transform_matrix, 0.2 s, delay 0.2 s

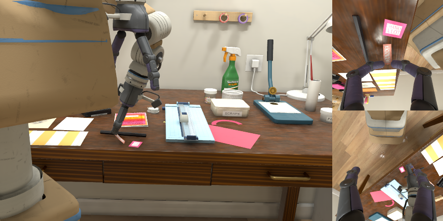R 283 20 215, 0 0 -100, 0 100 0, 126, tips 0 -74 146, 0 74 147. L 351 172 32, -27 26 -93, -71 -71 1, 13, tips 0 15 131, 0 -14 131. Camera -125 -477 336, 69 66 -29, 70 -72 3
right matrix: -1.000 0.000 -0.003 0.283 0.000 1.000 -0.001 0.020 0.003 -0.001 -1.000 0.215; gripper: 0.126; thumb: 0.000 -0.074 0.146; index: 0.000 0.074 0.147
left matrix: 0.655 -0.706 -0.269 0.351 -0.656 -0.708 0.260 0.172 -0.374 0.006 -0.927 0.032; gripper: 0.013; thumb: 0.000 0.015 0.131; index: 0.000 -0.014 0.131

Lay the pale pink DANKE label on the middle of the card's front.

left matrix: 0.655 -0.706 -0.270 0.352 -0.656 -0.708 0.259 0.172 -0.374 0.007 -0.927 0.034; gripper: 0.000; thumb: 0.000 0.000 0.120; index: 0.000 0.009 0.115
